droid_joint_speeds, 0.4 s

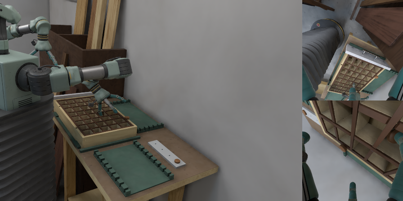R joints 100 34 -120 121 -164 138 168, 454 -316 97, 19 -69 -70, 74 57 -36, 142, tips 0 -95 138, 82 47 139, -82 48 139. L joints 101 43 -75 109 -127 138 44, 444 211 265, 0 -1 -100, 89 45 0, 142, tips 0 109 127, 95 -55 129, -95 -55 129. Torso joints 389. Base. Camera -691 -1046 715, 85 38 -37, 44 -89 11

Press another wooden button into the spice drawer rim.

[0.01, 0.00, 0.00, 0.00, 0.01, 0.00, -0.01, 0.00, 0.000, 0.000, 0.000, 0.002, 0.003, 0.000, 0.000, 0.000, 0.000, 0.00, 0.00, 0.00, 0.00, 0.00, 0.00, 0.00, 0.00, 0.000, 0.000, 0.000, 0.000, 0.000, 0.000, 0.000, 0.000, 0.000, 0.000, 0.000, 0.000, 0.000]
